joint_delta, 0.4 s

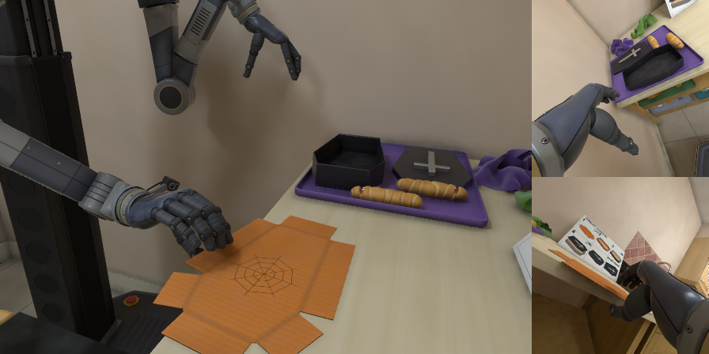R joints -25 -32 3 86 -120 -59 136, 376 -277 805, 75 -36 -55, 50 -24 83, 46, tips 15 18 124, 21 78 125, 4 80 125, -12 81 122, -27 83 109. L joints 0 12 7 138 3 -113 -5, 370 215 992, 0 0 -100, -100 0 0, 96, tips 15 12 123, 21 -106 124, 4 -106 125, -13 -107 122, -28 -104 102. Torso joints 609. Base. Camera 527 -710 1102, -16 91 -38, 98 18 2

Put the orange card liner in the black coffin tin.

R501528492459479445514506t500495500i500503500m500500500r500501500l500501501
